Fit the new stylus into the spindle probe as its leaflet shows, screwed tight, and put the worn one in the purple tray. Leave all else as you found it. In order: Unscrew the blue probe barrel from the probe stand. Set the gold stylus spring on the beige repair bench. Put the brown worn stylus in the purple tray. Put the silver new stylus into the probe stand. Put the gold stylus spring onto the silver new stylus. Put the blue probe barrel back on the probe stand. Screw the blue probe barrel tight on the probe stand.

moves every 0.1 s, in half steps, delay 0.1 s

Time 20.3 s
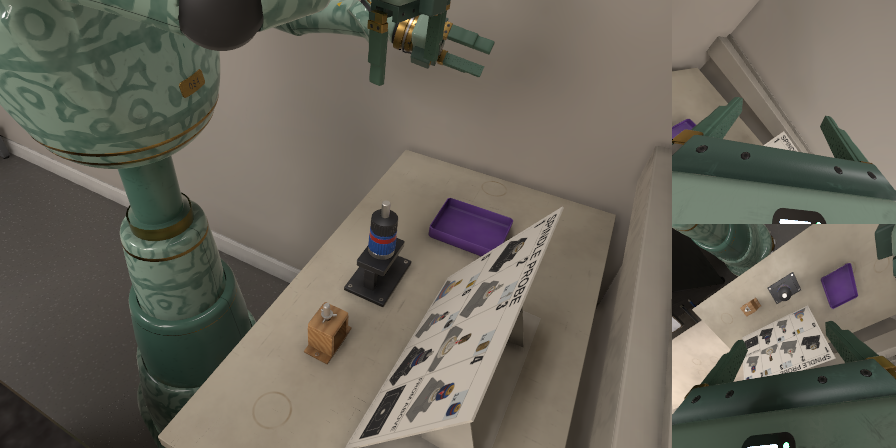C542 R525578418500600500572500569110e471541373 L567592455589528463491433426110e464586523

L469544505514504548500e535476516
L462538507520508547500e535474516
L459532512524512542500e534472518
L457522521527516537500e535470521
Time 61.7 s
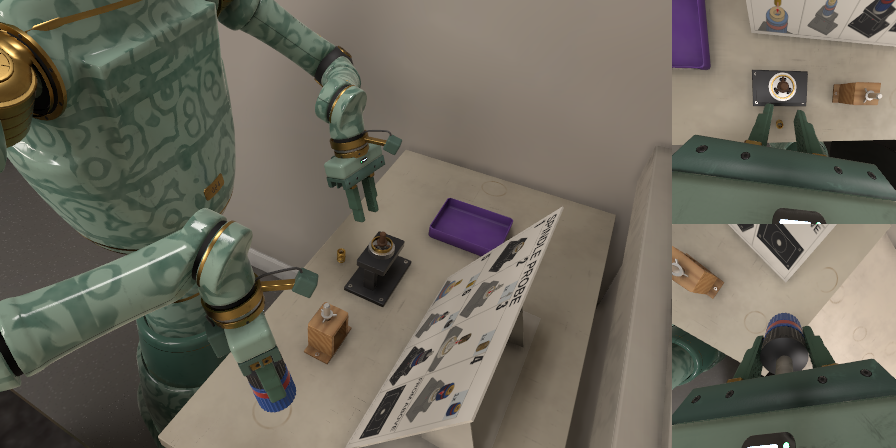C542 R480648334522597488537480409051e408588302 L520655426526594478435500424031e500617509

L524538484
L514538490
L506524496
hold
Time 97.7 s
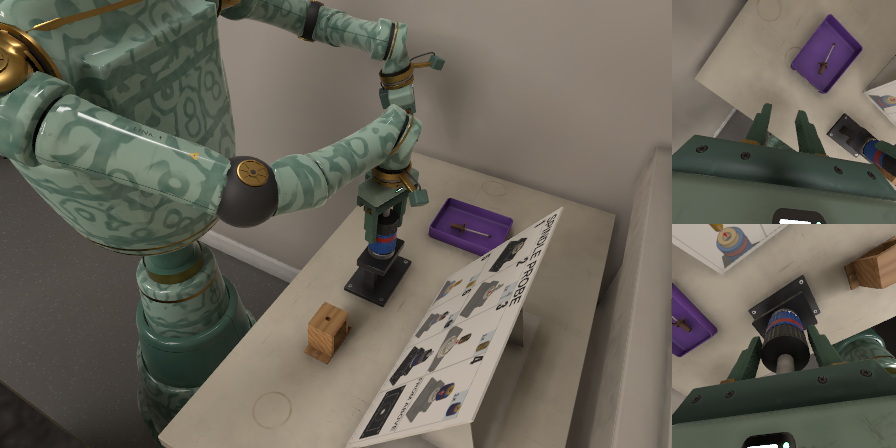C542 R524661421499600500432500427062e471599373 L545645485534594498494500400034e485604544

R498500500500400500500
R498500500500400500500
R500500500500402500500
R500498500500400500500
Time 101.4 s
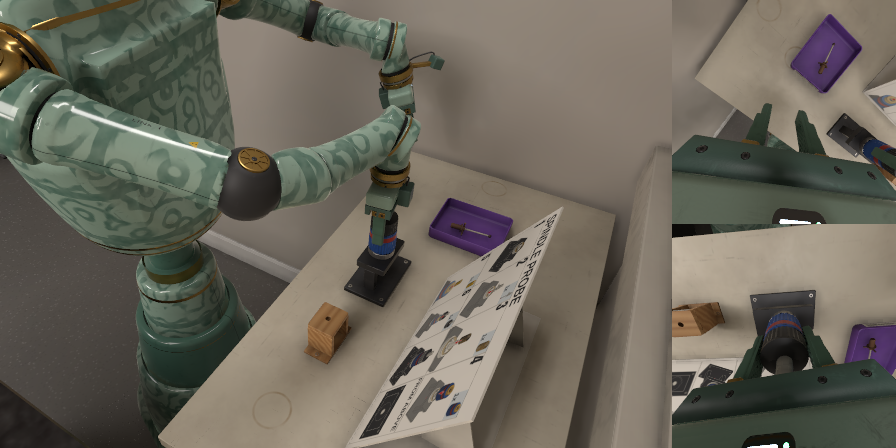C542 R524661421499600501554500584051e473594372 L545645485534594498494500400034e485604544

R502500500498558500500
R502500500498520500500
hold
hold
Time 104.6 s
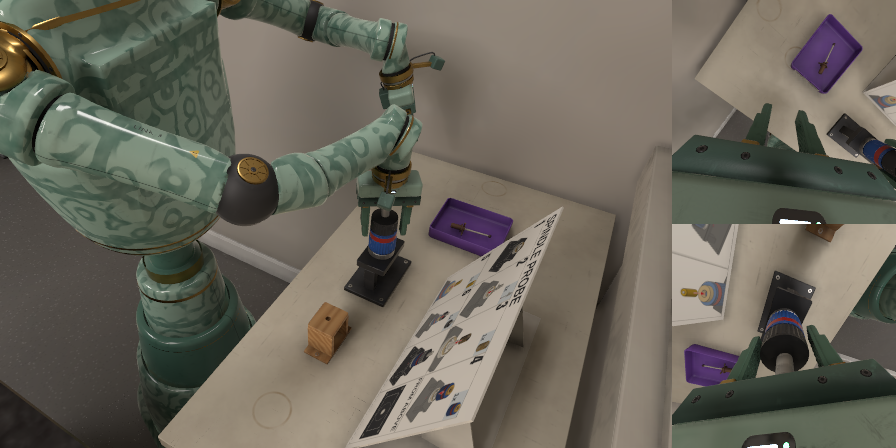C542 R524662421499600500401499485062e471598373 L545645485534594498494500400034e485604544

R500500500500402498500
R500498500500400498500
R498500500500400500500
R498500500500400500500
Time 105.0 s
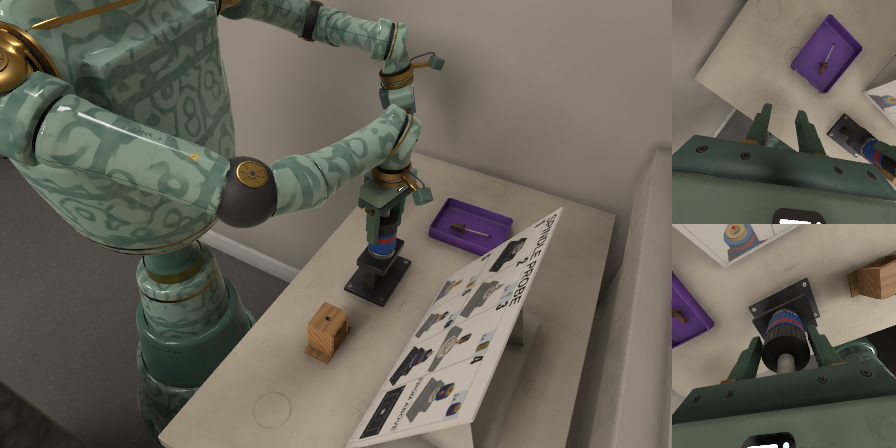C542 R525662421500600500440500420062e471599373 L545645485534594498494500400034e485604544

R500498500500400500500e502496498
R500498500500402500500
R500500500500400500500
R498500500500400500500
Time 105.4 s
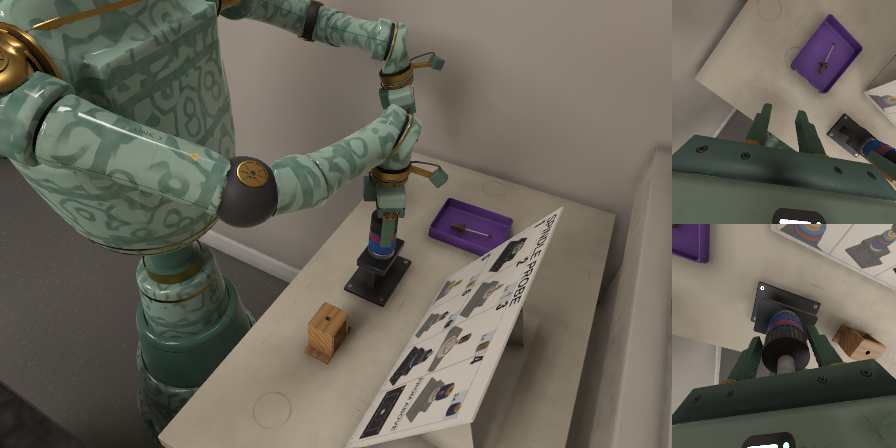C542 R525662421499600500512500401062e471599373 L545645485534594498494500400034e485604544

R498498500500424500500
R500498500500464500500
hold
hold
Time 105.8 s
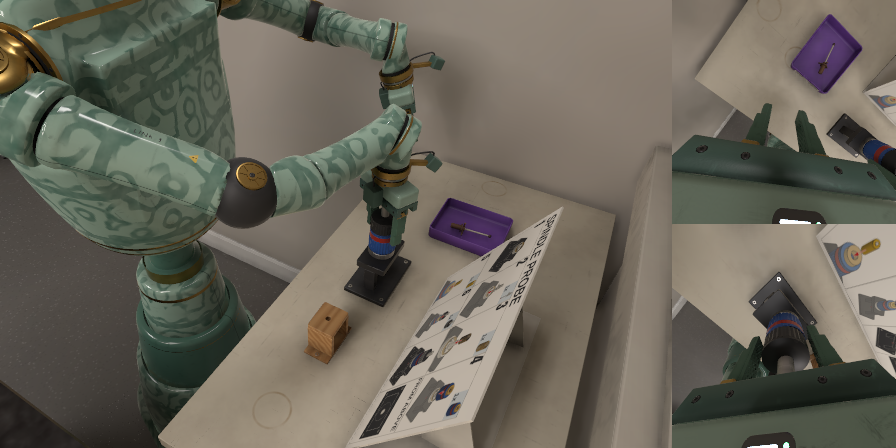C542 R525662421499600500554500416062e471600374 L545645485534594498494500400034e485604544

R500500500500502500479
hold
hold
hold
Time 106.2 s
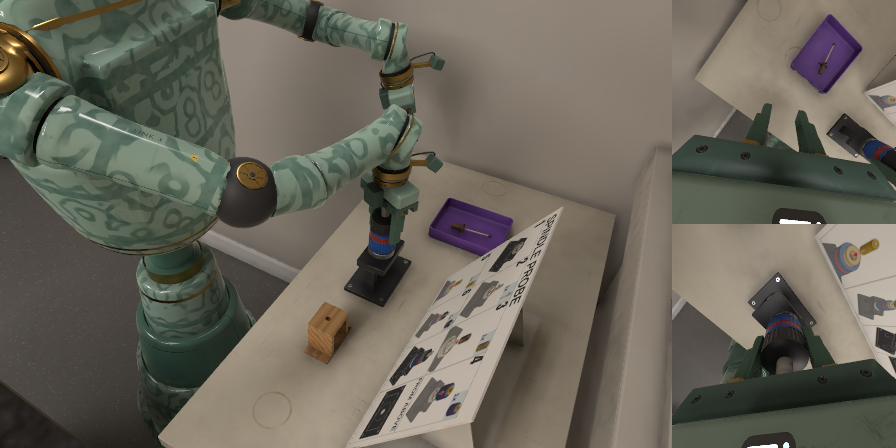C542 R525662421499600499554500416051e471600374 L545645484534594498494500400034e485604544

R498498500502522500500
R498498500502564500500
R498500500500592500500
R496500502500598500500
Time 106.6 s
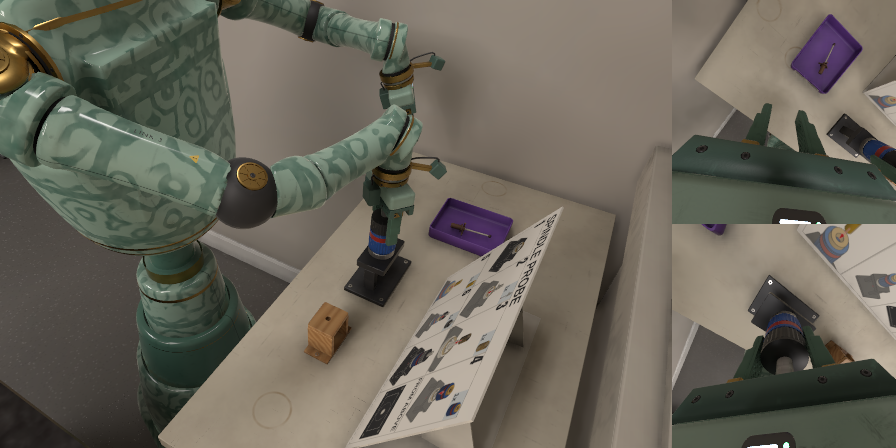C542 R525662421499600500524500403051e471600374 L545645485533594498494500400034e485604544

R496500502500600500500
R496500504500600500500
R496500504500600500500e502492496
R496500504500600500500
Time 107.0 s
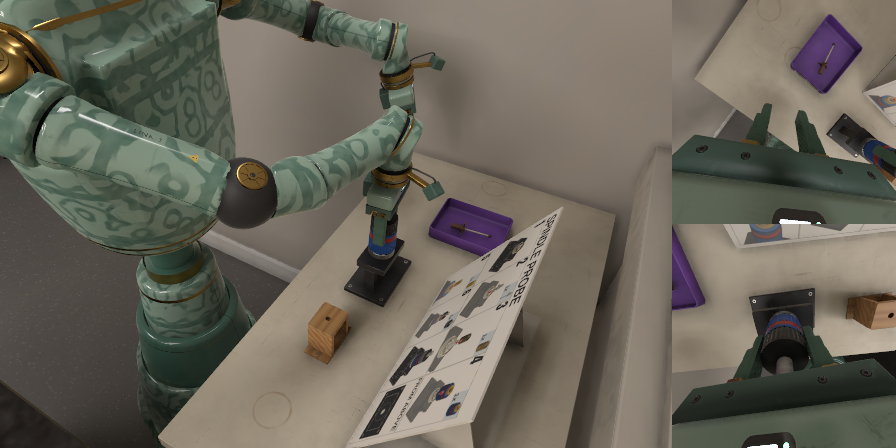C542 R525662420499600500449499414051e471600373 L545645484533594498494500400034e485604544

R496500506500598500500
R498500506500600500500
R498500506500600500500
R498500506500600500500
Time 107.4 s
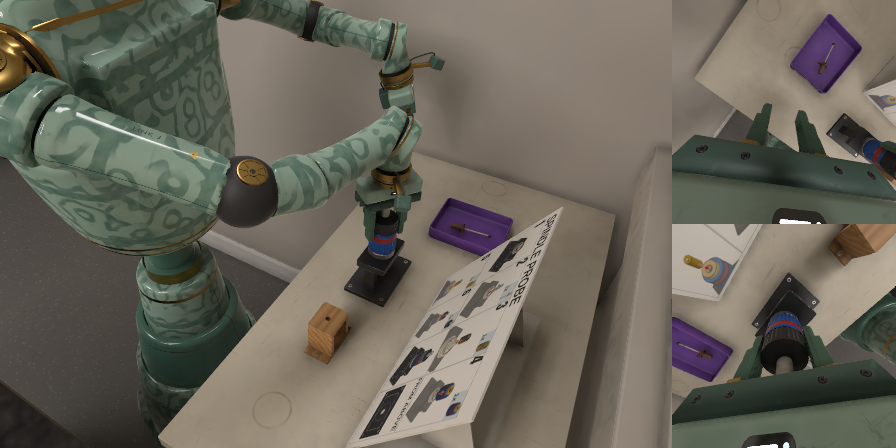C542 R524662420499600500404499473051e471598373 L545645484534594498494500400034e485604544

R498500506500600500500
R500500508500600498500
R500500508500600498500
R502500506502602498500
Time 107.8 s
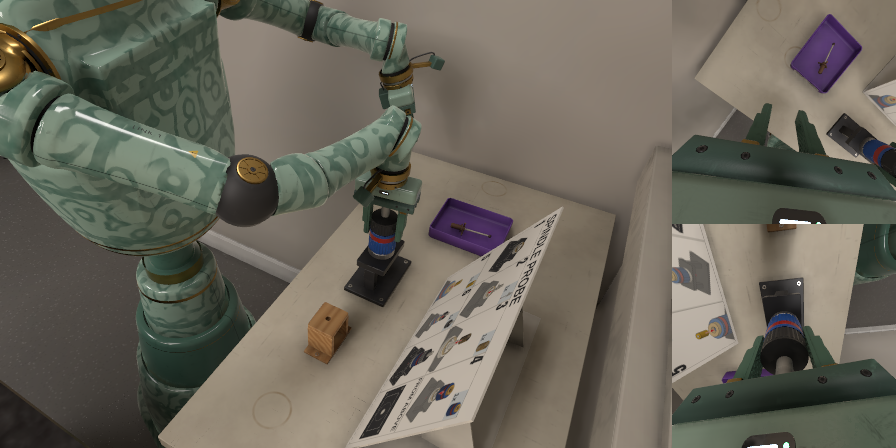C542 R524662420499600499412499548051e471598373 L545645484534594498494500400034e485604544

R502500506500600498500
R502500506500598498500e504488500
R502500506500600498500
R504500504500600498500
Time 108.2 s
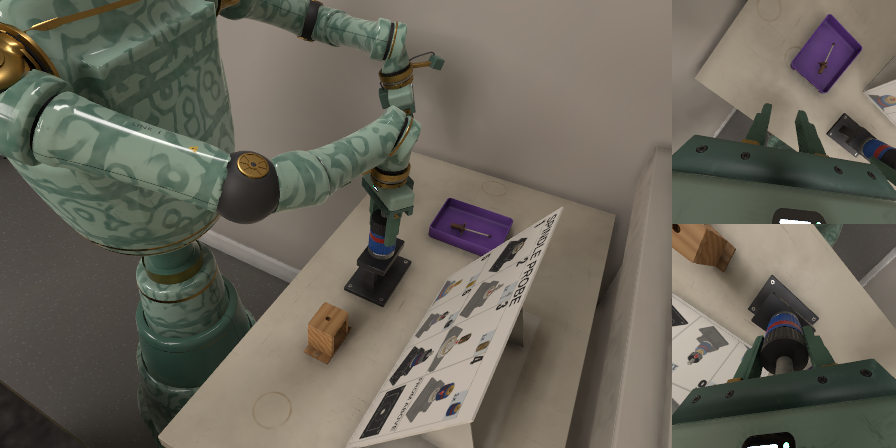C542 R524662420499600500471500596051e472597372 L545645484534594498494500400034e485604544

R504500504500600498500
R504500502498602498500
R504500502498600498500
R502500500498598498500
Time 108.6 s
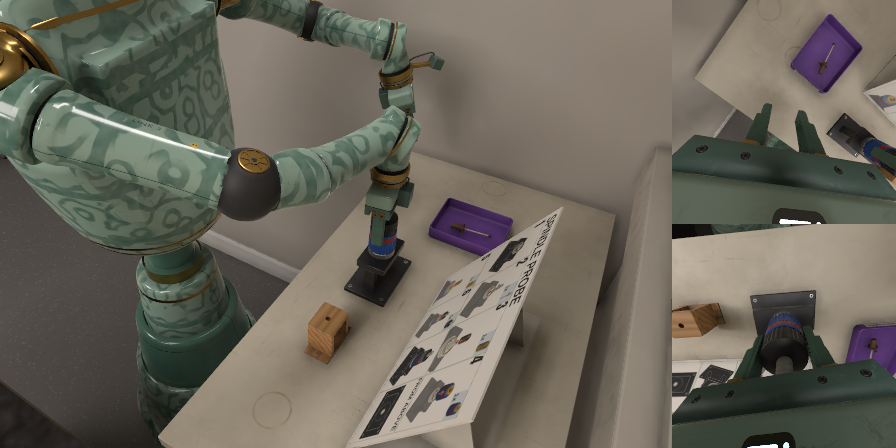C542 R524662421499600500554500584051e473595372 L545645485534594498494500400034e485604544

R502500500498600500500
R502500500498602500500
R500500498498578500514
R500500498498536500511
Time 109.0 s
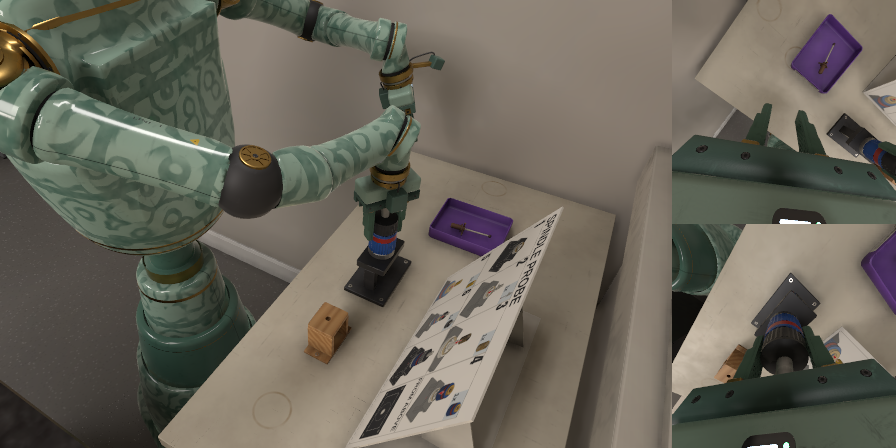C542 R524662421500600500594500534051e473594372 L545645485534594498494500400034e485604544

hold
hold
R498498500500476500500
R500500500500434500500
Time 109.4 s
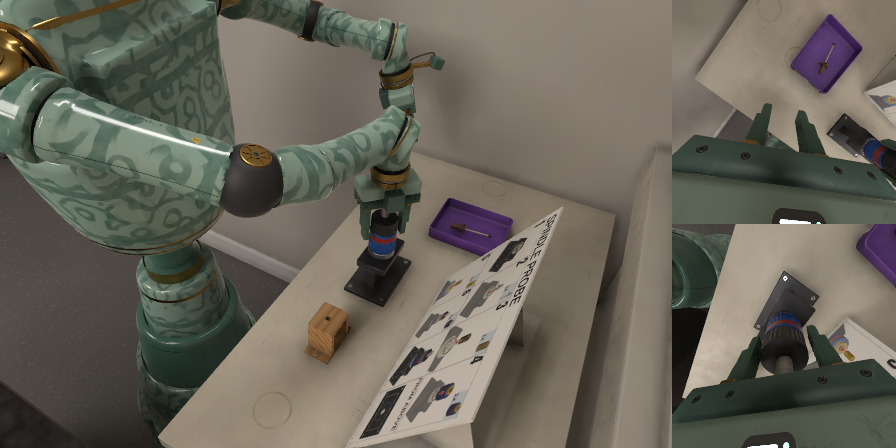C542 R524662421500600500595500532062e473594372 L545645485534594498494500400034e485604544

R502500500500408500500
R500500500500402500500
R500498500500400500500e500500500
R500498500500400500500
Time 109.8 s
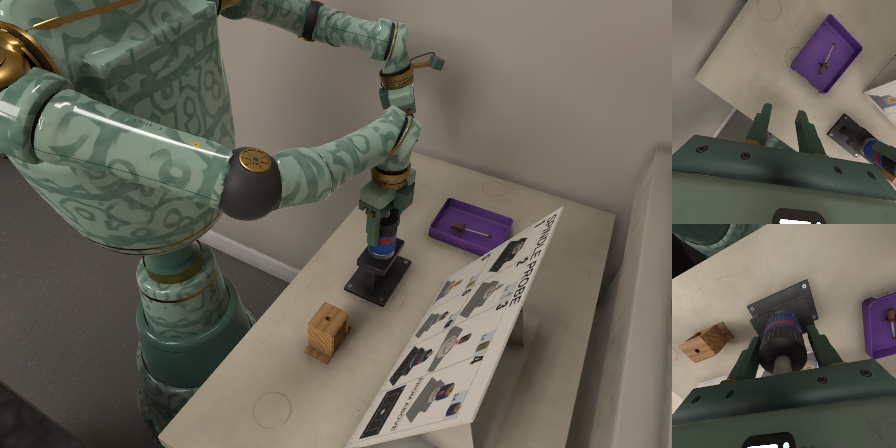C542 R524662421500600500557500582062e472595372 L545645485534594498494500400034e485604544

R500498500500400500500
R498500500500400500500
R498500500500400500500
R498500500500400500500
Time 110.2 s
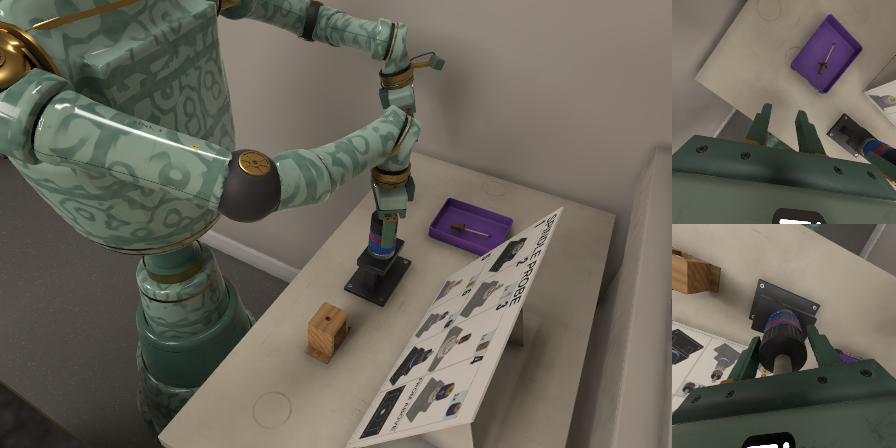C542 R524662421500600500483500598062e472596372 L545645485534594498494500400034e485604544

R500500500500400500500
R500498500500400500500
R500498500500400500500
R498500500500402500500
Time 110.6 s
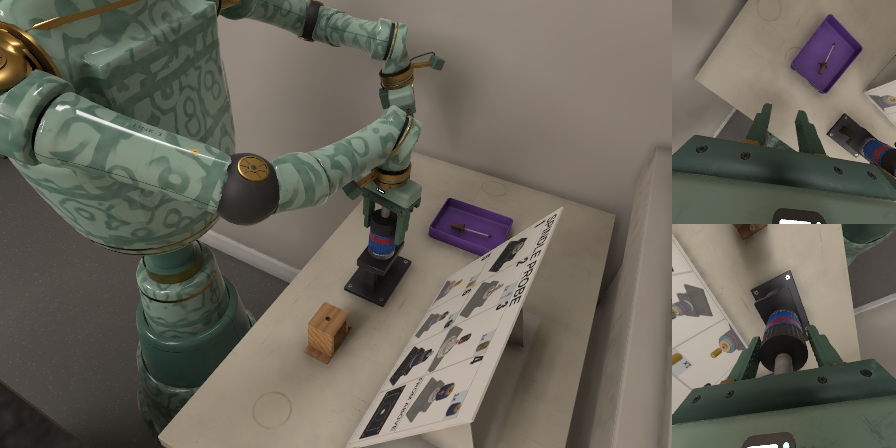C542 R525662421499600500419499558062e472598373 L545645485534594498494500400034e485604544

R498500500500402500500
R500498500500400500500
R500498500500400498500
R500500500500400498500e500498498
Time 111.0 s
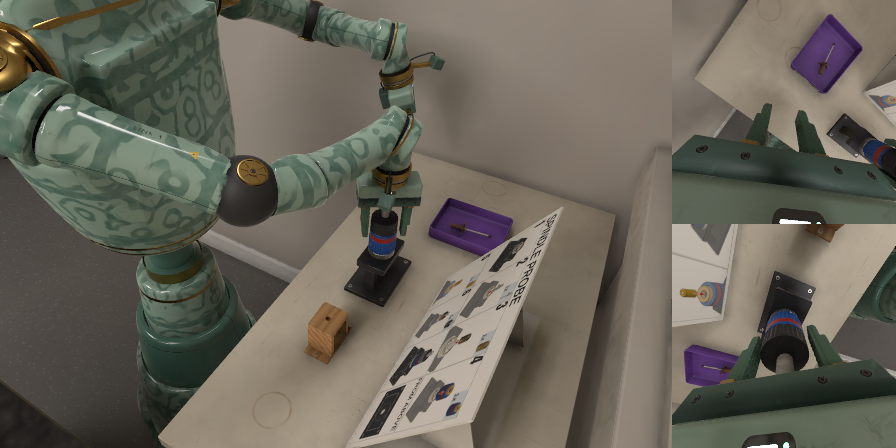C542 R524662421499600500401499485062e471599373 L545645485534594498494500400034e485604544

R498500500500402500500
R498498500500402500500
R500500500500400500500
R500500500500400500500
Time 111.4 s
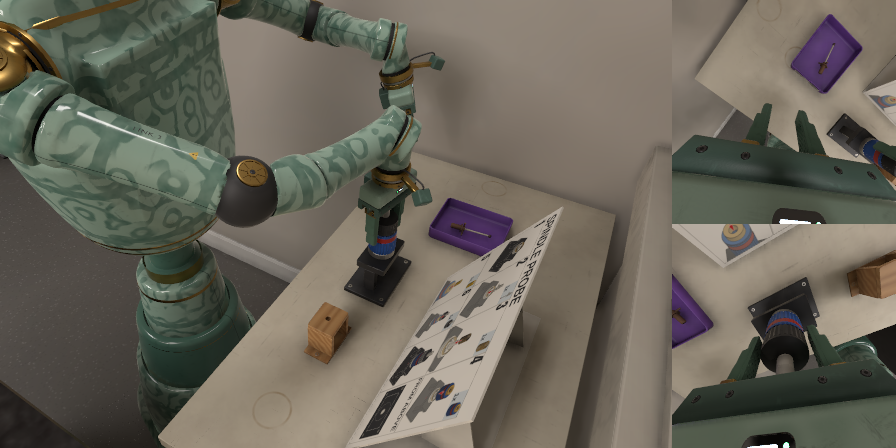C542 R524662421499600500447500415062e471599373 L545645485534594498494500400034e485604544

R498500502500424500500
R498498500500464498500
R500498500
R500500500500500500500
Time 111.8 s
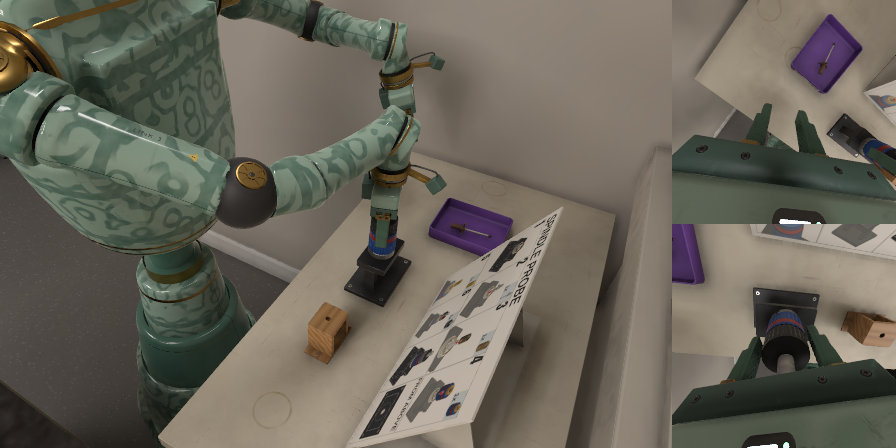C542 R524662421500600500480500402062e471600373 L545645485534594498494500400034e485604544

R500500500
hold
R500498500500478500500
R500498500500436500500
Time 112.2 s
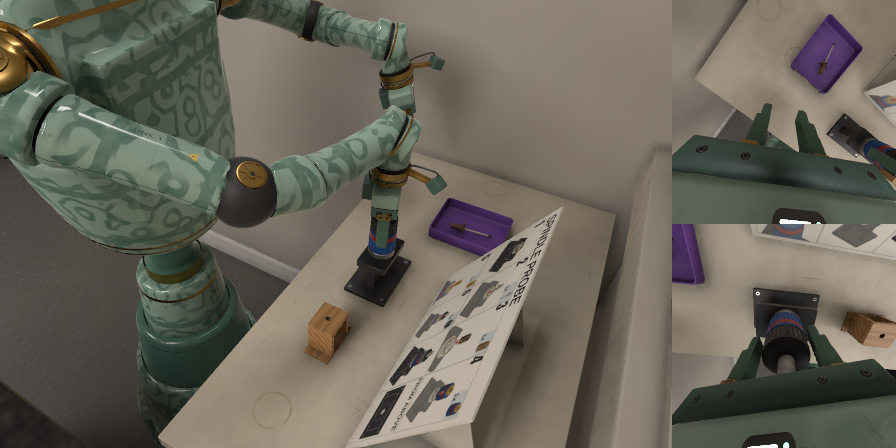C542 R524662421499600500482500402062e471600374 L545645485534594498494500400034e485604544

R498500500500408500500
R498500500500402500500
R500498498500424500500
R500498500500464500500
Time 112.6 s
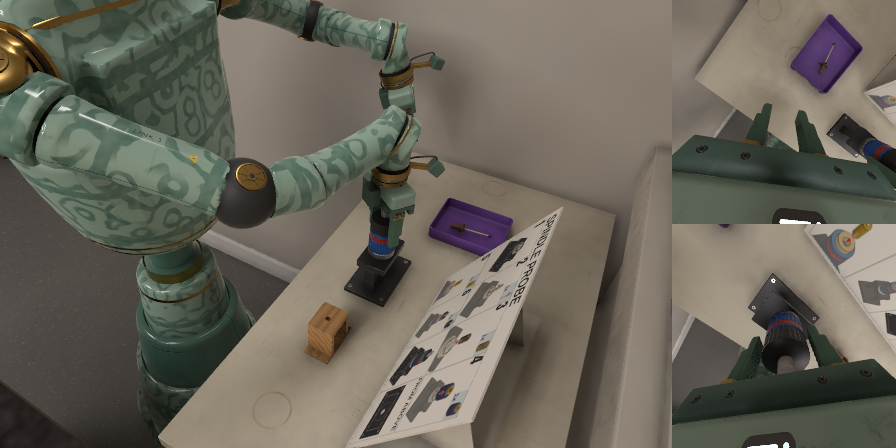C542 R525662421499600500551500414062e470600374 L545645485534594498494500400034e485604544

R498500500
hold
R500500498500502500479
hold
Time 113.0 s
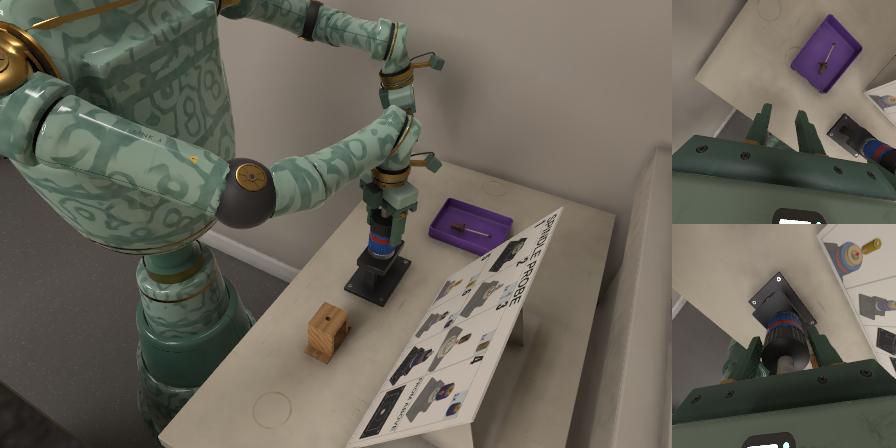C542 R524662421499600500554500416060e470601374 L545645485534594498494500400034e485604544

hold
hold
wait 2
R498498500500544500500
R498498500500590500500
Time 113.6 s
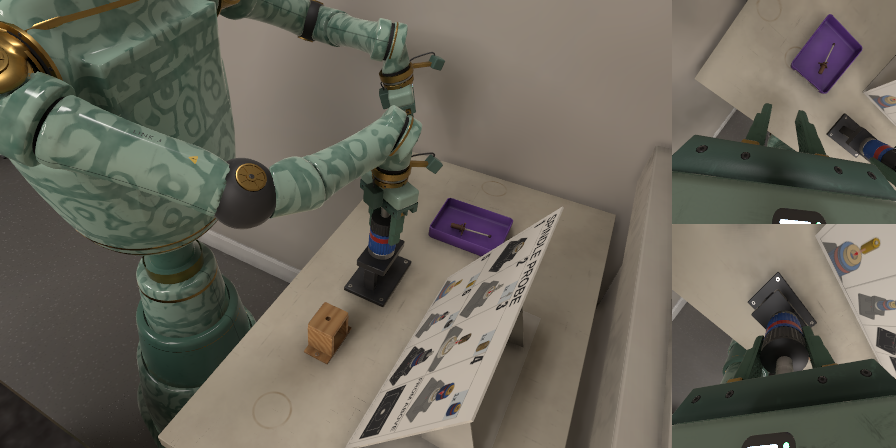C542 R525662421499600500549500413051e470601374 L545645485534594498494500400034e485604544

R498500500500604500500e504492496
R498500500500604500500
R498500502500606500500
R498500502500606500500
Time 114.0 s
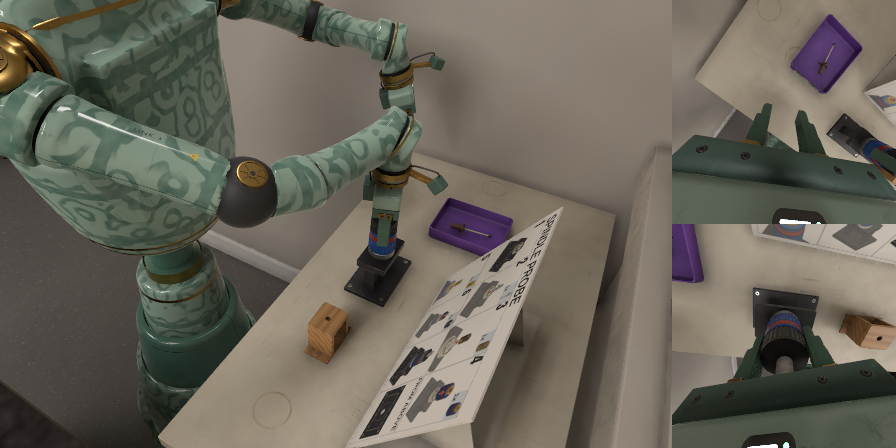C542 R525662420499600500472500404051e471599373 L545645485534594498494500400034e485604544

R498500502500606500500
R498500502500606500500
R498500502500606500500
R498500504500606500500
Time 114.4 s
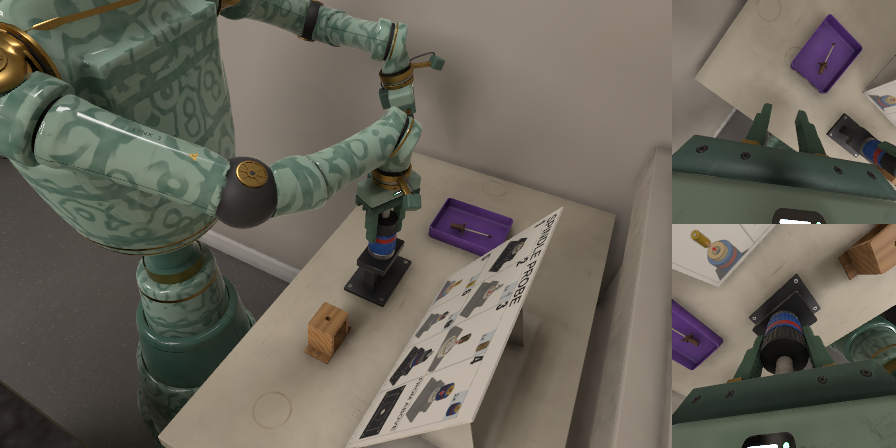C542 R524662420499600500407499464051e471599373 L545645484534594498494500400034e485604544

R498500504500606500500
R498500504500606500500
R498500504500604500500e504490498
R500500504500604500500
